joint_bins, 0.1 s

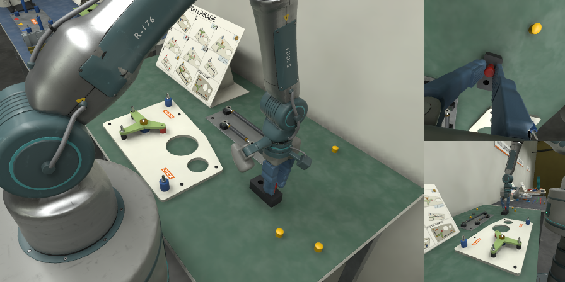R joints 8 46 120 1 14 -97, 480 -60 45, 0 1 -100, -100 4 0, 18. Torso joints 355. Base. Camera 2 -430 684, 47 61 -64, 79 -62 -1

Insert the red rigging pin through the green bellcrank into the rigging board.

128 124 129 128 131 128 0 128 128 128 128
